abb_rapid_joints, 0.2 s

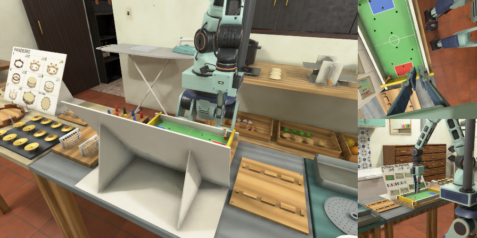R joints -56 16 -32 135 17 32 101, 327 152 934, 0 1 -100, -100 1 0, 10. Torso joints 379. Base. Camera 960 274 1296, -79 -36 -50, -42 91 1
MoveAbsJ [-56.1,16.2,-32.1,134.7,17.0,32.2,101.2], vmax, fine, tool0;
g_MoveTo 10.0;
Set_torso [379.4];
Set_base [0.0,0.0,0.0];

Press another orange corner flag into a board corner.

MoveAbsJ [-49.6,15.8,-33.4,135.3,16.4,32.3,93.7], vmax, fine, tool0;
Set_base [-0.1,0.2,0.0];
